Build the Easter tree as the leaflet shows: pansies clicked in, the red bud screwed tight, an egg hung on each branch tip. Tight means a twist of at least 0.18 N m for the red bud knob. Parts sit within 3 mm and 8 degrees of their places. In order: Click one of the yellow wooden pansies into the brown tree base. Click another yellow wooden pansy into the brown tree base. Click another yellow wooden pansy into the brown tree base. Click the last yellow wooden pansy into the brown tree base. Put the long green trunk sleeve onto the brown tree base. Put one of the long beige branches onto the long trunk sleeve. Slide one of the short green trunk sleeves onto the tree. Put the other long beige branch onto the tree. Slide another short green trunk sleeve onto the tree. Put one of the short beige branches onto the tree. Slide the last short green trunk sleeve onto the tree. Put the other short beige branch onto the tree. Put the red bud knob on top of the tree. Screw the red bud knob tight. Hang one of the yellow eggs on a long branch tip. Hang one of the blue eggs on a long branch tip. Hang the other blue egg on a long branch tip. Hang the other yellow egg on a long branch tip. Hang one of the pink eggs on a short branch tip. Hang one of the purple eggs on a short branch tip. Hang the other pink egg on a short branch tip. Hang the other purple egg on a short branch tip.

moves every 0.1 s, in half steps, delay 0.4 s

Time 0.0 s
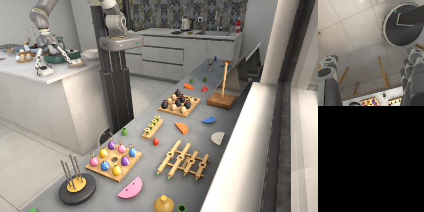C529 R328592567500600500581500559152t500408676i530590678m500590678r470590678e398458594

hold
B501500497
B502500487
B504500474
R499500502 B505500463
B507500452
R499500502 B509500443
B510499435
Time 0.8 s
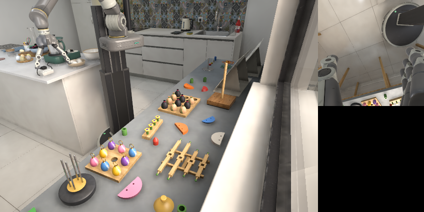C529 R325592569500600500583500555152t500408676i530590678m500590678r470590678e396458594

B511499429
R497500501 B511499426
B511499425
B511499426
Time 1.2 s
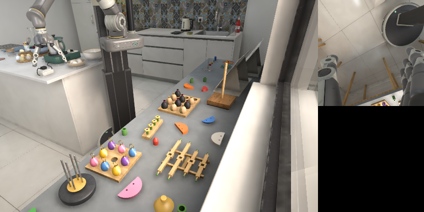C529 R315592582500600500591500540152t500408676i530590678m500590678r470590678e389458594

B511499429
B511499433
B510499441
B508500450
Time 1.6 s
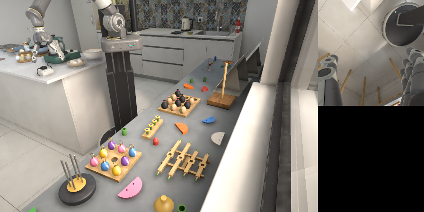C529 R304592603500600500598500519152t500408676i530590678m500590678r470590678e379458597

B506500460
R502500500 B504500471
R502500498 B502500483
B501500495
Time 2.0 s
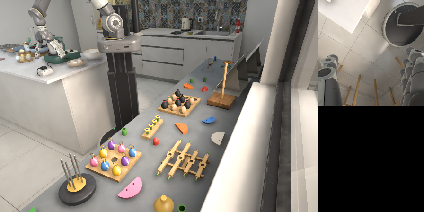C529 R299592619500600500600500500152t500408676i530590678m500590678r470590678e372458601

R500498498 B503500506
B506500516
B509500526
B513500534
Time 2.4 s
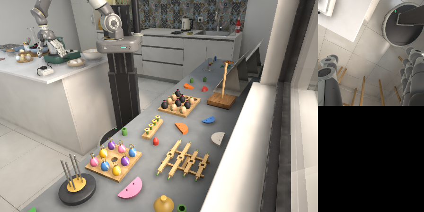C529 R298592625500600500600500494152t500408676i530590678m500590678r470590678e370458602

R502500498 B516500542
B519501550
B522501557
B525501562
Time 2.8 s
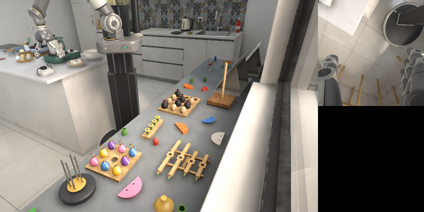C529 R299592613500600500600500501152t500408676i530590678m500590678r470590678e372458595

B527502567
R500500498 B528502573
B530502576
B531502578
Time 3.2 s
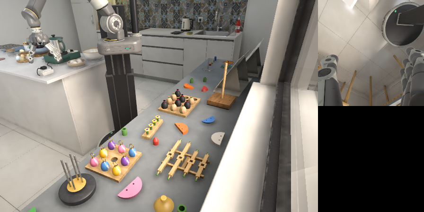C529 R306592579500600500598500521152t500408676i530590678m500590678r470590678e380458578

R502500500 B532502580
B532502581
B531503581
B531503580
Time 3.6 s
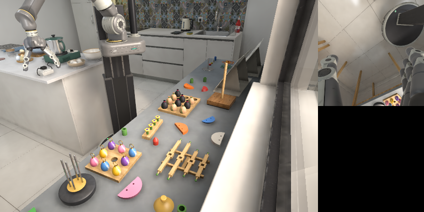C529 R321592546500600500592500540152t500408676i530590678m500590678r470590678e395458558

B530502575
B529502571
B527502569
B525502564
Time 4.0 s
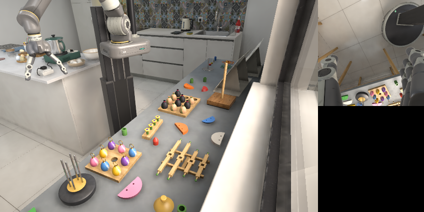C529 R347592511500600500579500562152t500408676i530590678m500590678r470590678e416458541

B523502557
B520501549
B517501542
R497500503 B514501535
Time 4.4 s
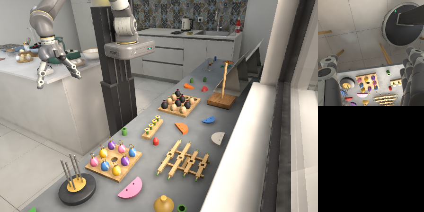C529 R376592487500600500564500577152t500408676i530590678m500590678r470590678e437458531

B511501527
B507501518
B503501509
R496498501
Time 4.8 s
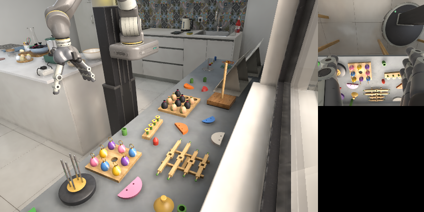C529 R396592475500600500553500585152t500408676i530590678m500590678r470590678e451458527

hold
R500500500
hold
hold
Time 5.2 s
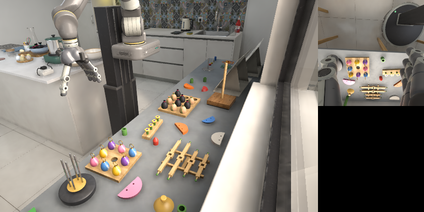C529 R401592473500600500550500587152t500408676i530590678m500590678r470590678e454458526

hold
B500500500
Ri500507497r500507497
Ri500517491r500517491
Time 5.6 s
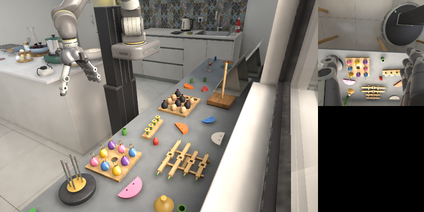C529 R401592473500600500550500587152t500408676i530590678m500590678r470590678e454458526

Ri500523487r500523487
Ri500523486r500523486
Ri500516489r500516489
Ri500512491r500512491
Ri500508493r500508493
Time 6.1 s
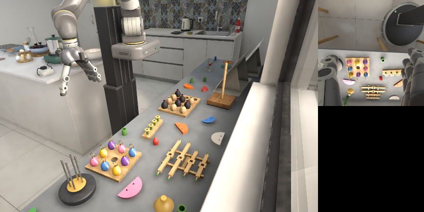C529 R401592473500600500550500587152t500408676i530600674m500590678r470600674e454458526

hold
Ri500503498r500503498
R500500500500498500500
R498502501501494502500
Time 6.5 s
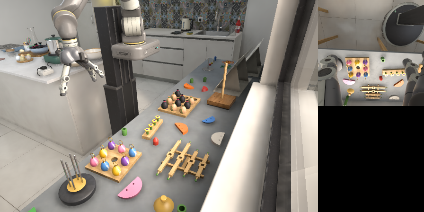C529 R401592473500600500550500587152t500407676i530621660m500590678r470621660e454458526

R498502504501490502500
R498504504502486503500
R495504506502480506500
R496506508502476506500
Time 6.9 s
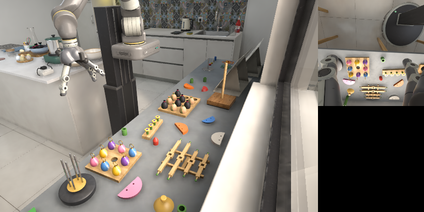C529 R401592473500600500549500587152t500407676i530626656m500590678r470626656e454458526

R496506508505472506500
R494508509506466508500
R493510508506460508500
R493508508507456510500
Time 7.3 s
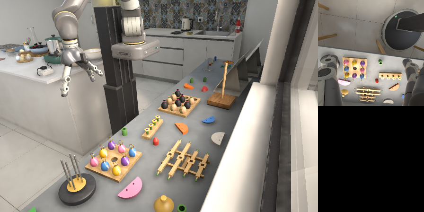C529 R400593474497600501537500593152t500407676i530625657m500590678r470625657e454458526

R492508509509452508500
R492510506510448510500
R492510506510444510500
R494508502513438511500
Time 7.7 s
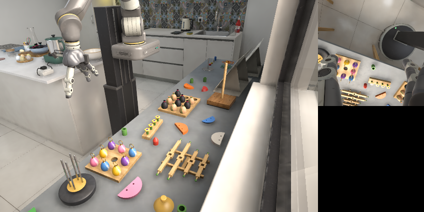C529 R399595476490599504510497599152t500407676i530625657m500590678r470625657e455458526

R493508500513436511500
R496510498513432511500
R498510497516428511500
R500508493517424510500
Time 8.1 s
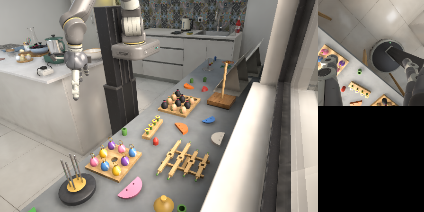C529 R397597477481598505469489594152t500407676i530625657m500590678r470625657e456458526

R503510490517422510500
R506510488518420511500
R509510486520418510500
R515510484520416510500
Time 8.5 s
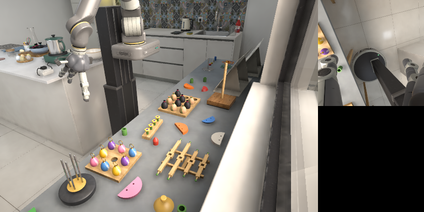C529 R396599476470595503421474556152t500407676i530625657m500590678r470625657e456458525

R517512483521414512500
R525512479521412512500
R530514480523410511500e513502498
R535514479523410511500
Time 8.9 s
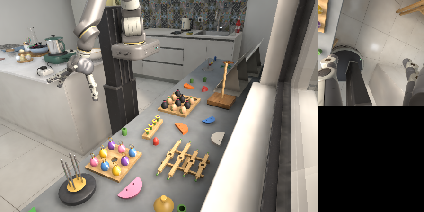C529 R397601473464593497407464502152t500407676i530625657m500590678r470625657e457458525

R540514480523408511500
R546514481521408512500
R551516485520408510500
R556518488520410510500
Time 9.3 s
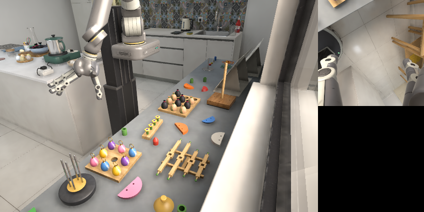C529 R403604468462591487432463437152t500407676i530625657m500590678r470625657e460459524

R558518492518410511500
R562520497517410510500
R564518500517412510500
R565518504514414509500
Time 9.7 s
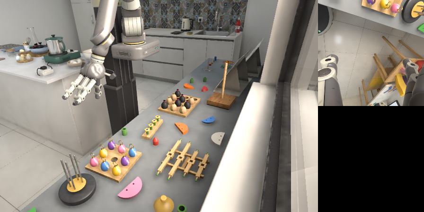C529 R414607464467592476495473404152t500407676i530625657m500590678r470625657e460459525

R566518509513416508500
R568518515513418508500e504500499
R566516519510420507500e504500499
R564516523508422504500e504500499
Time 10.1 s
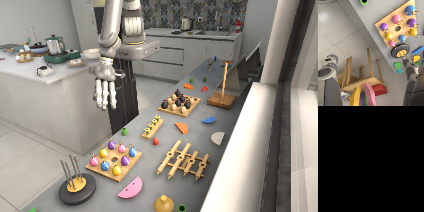C529 R428612463478593470561489422152t500407676i530625657m500590678r470625657e463459524

R561516525508426504500e502500499
R559514529508428504500e502500499
R555512531505432504500e503500500
R551512532504438502500e502500499
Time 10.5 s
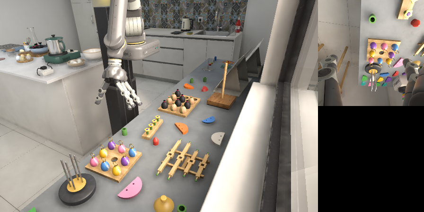C529 R443615466492595469596499473152t500407676i530625657m500590678r470625657e464459524

R548510532504442499500
R543508531503446498500
R538508532502450499500
R535506531502454499500
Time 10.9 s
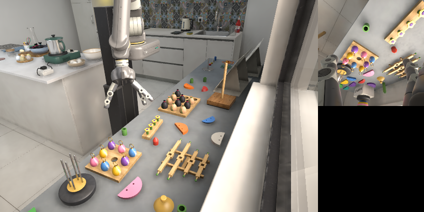C529 R457619474506596474594503533152t500407676i530625657m500590678r470625657e465459524

R531504529502460499500
R525504527502466499500
R521502522502470499500
R516502518502476499500
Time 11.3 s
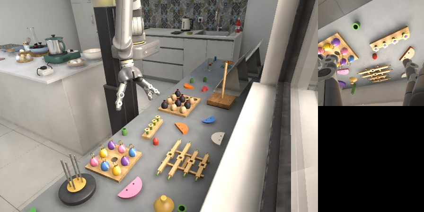C529 R465620479515597479577502564152t500407676i530625657m500590678r470625657e466459524

R513502515502482499500
R511502512500486497500
R505502506499492498500
R500500503500496500500
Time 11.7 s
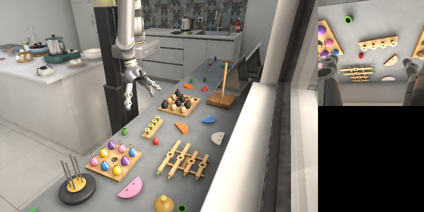C529 R471621485521597485557501582152t500407676i530625657m500590678r470625657e467459524

hold
hold
R502502499500498500500t500502500m500499500
R503504498500494500500t500510500m500490500
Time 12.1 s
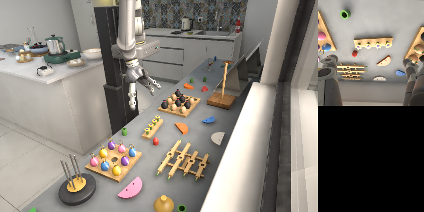C529 R473621487522597486551500586152t500407676i530625657m500590678r470625657e467460524

R502506496500490500500t500512500m500488500e496506491
R501508492500484500500t500511499m500489499e495508486
R501510487500478500500t500509499m500490499
R504512485500472500500t500507500m500489500
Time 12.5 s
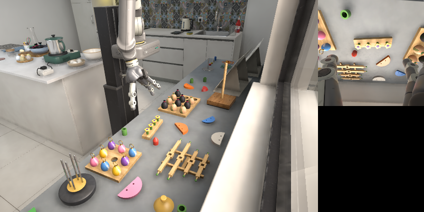C529 R473621487523597487549500587152t500409676i530625657m500589678r470625657e467460524

R504514482500470500500t500507500m500488500
R504516482500468500500t500507500m500488500
R501516482500468500500t500507500m500488500
R501516482500468500500t500507500m500488500
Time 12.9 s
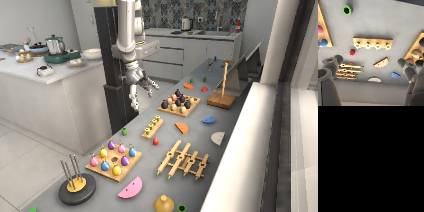C529 R473623485524597490536500593129t500422676i530625657m500574678r470625657e468463520

R503518483500466500500t500508499m500488500
R505518484500466500500t500509499m500488500
R504516482500468500500t500509500m500488500
R504516482500468500500t500509500m500488500
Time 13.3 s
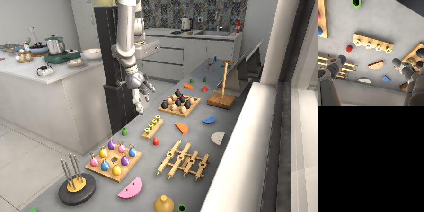C529 R474627481526597497512500599107t500430676i530625657m500560678r470625657e470467514

R504516482500468500500t500510500m500488500
R504516482500468500500t500510500m500488500
R505516484500468500500t500510500m500495500
R505516484500468500500t500512500m500495500
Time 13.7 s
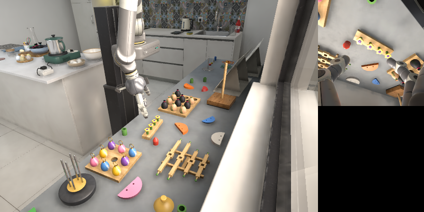C529 R475631477526597505483500598081t500440676i530625657m500544678r470625657e472473509

R504518482500468500500t500512500m500497500
R506516481497468500500t500512500
R505516484497468500500t500512500
R505518486500472500500t500505499i500499501m500491498r500499501
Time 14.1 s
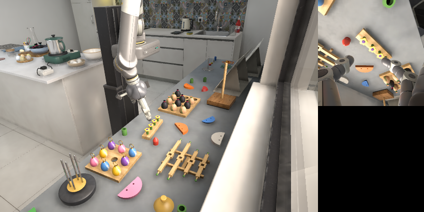C529 R476634474524596511461499592062t500449676i530625657m500535678r470625657e475478504

R505522486500476500500t500503500i500499500m500499500r500500499
R505524486500478500500t500504499m500495499r500499500
R504522489500484500500t500503500i500501499m500504501r500501499
R504520492500488500500i500505496r500505496
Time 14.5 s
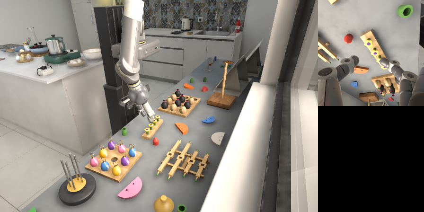C529 R477638470521597515440500580046t500462676i530625657m500532678r470625657e477483500

R502514493500490500500i500505496r500505496e496512491
R499510496
R499504498498498501500
hold
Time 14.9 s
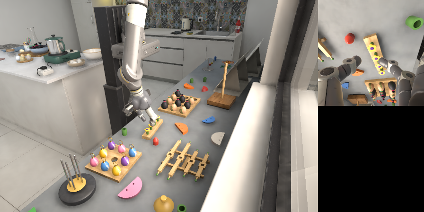C529 R478643467519596519429500570040t500465675i530621661m500529678r470621661e479489497

hold
hold
R499502498
R497506500501500502500
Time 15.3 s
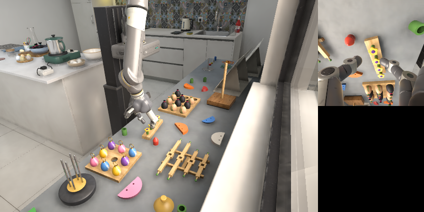C529 R478645466517597519426500567042t500466675i530624658m500531678r470624658e478490496

R497514502502500503500
R497520502502498503500
R496524501504498502500
R496526501
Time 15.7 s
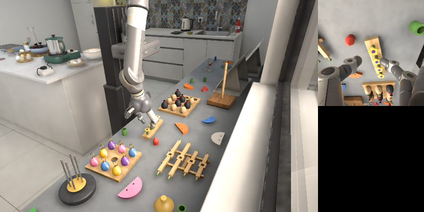C529 R478645466517597519426500567042t500466675i530623658m500531678r470623658e479490496

R497526502501500502500
R500520500
R500516500
R498512501
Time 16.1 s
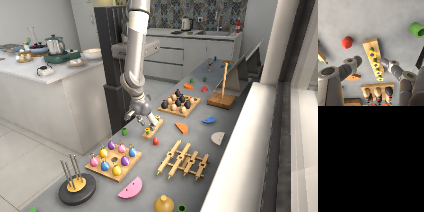C529 R477650467515596522425496566042t500466675i530623658m500531678r470623658e480495493

R498506501
R500504500
hold
hold
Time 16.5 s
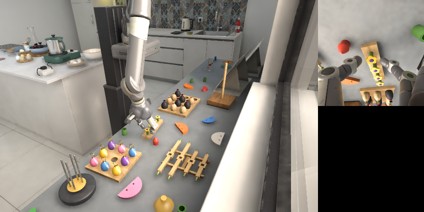C529 R476654467515596522425496566042t500466675i530623658m500531678r470623658e480498492

hold
R501500502t500504500m500495500
R502500503
Rt500504500m500495500
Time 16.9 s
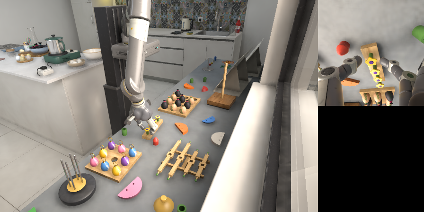C529 R476655467515596522425496566042t500466675i530623658m500531678r470623658e480499492

Rt500504500m500495500
Rt500504500m500495500
Rt500504500m500495500
Rt500504500m500495500
Rt500504500m500495500
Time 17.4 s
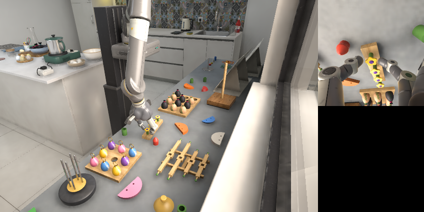C529 R477655467515596522425496566032t500470675i530623658m500526678r470623658e480499492

Rt500499501m500499500
Rt500502499i500500499m500495498r500500499
Rt500505498i500496503m500491496r500496503
Ri500492507r500492507
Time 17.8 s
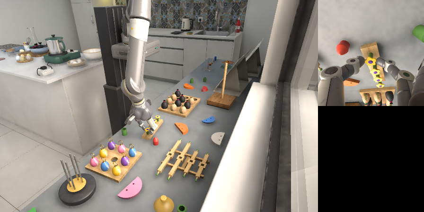C529 R477655467515596522425496566024t500474676i530623658m500521678r470623658e480499492

Rt500508498i500493505m500489497r500493506
R500498500t500512496i500496503m500483494r500496503
R500496500t500515495i500496503m500479492r500496503
R500490500i500492505m500478491r500496502
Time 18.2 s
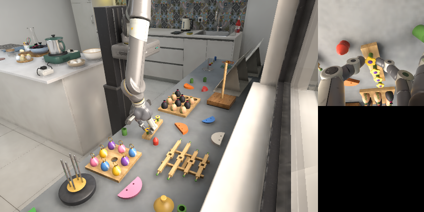C529 R477655467515596522425496566022t500474675i530616664m500520677r470617664e480499492

R501486502t500514495i500494504r500498502
R501480502i500497502r500498501
R500476500i500496502r500494503
R500474500
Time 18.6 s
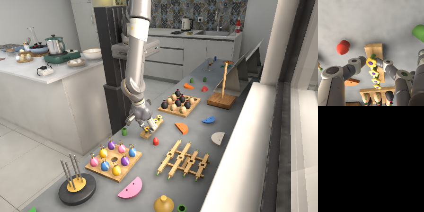C529 R477654467515596522425496566016t500477675i530611668m500516677r470610669e480498492

R500476500i500497502r500494504
R500478500i500496502r500494503
R501482502
R500486500i500498501r500498501
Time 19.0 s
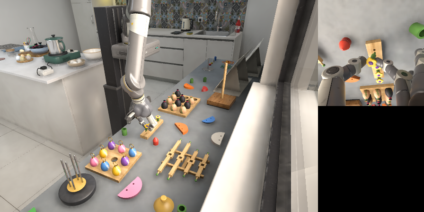C529 R477649467515596522425496566016t500478675i530604672m500516677r470604672e481494494

R500488500i500498501r500497501
R500492500
R500496500
Ri500498501r500497501
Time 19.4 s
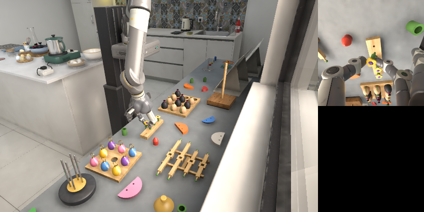C529 R477645467515596522425496566016t500478675i530600674m500516677r470599675e481491496

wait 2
R501492502500502500500
R504484505500504500500
R509472508497506500500
R514460512496508498500
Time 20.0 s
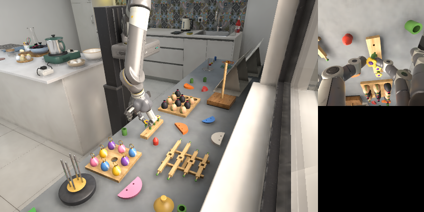C529 R477644467515596522425496566016t500478675i530599675m500516677r470594676e481490497

R520448520496510498500
R526442528496512498500
R541446539496514498500
R551458549496514498500
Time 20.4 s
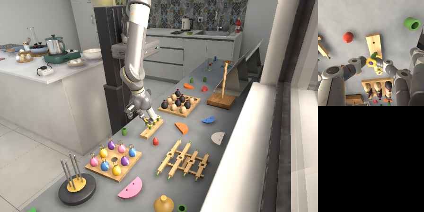C529 R479638469516597520428498570016t500478675i530598675m500516677r470594676e481484501

R559478556496514498500e506460545
R561492559496512498500e504472536
R561498559496512498500
R565498561496512498500
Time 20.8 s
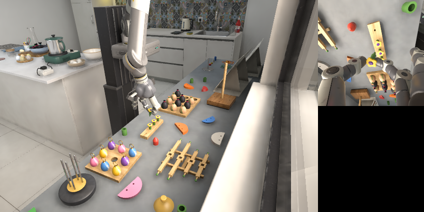C529 R487627477519597514436501577016t500478675i530598675m500516677r470594676e483472513

R565498561496512498500
R562498561496512498500
R560500560498512497500
R561502559496512495500
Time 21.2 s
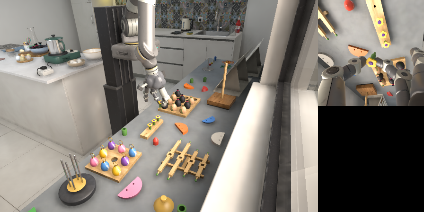C529 R500626488521597509443505582015t500478675i530598675m500516677r470594676e485466521

R556502553496510498500
R547500547496508498500
R541498542498508497500
R531496532499508498500
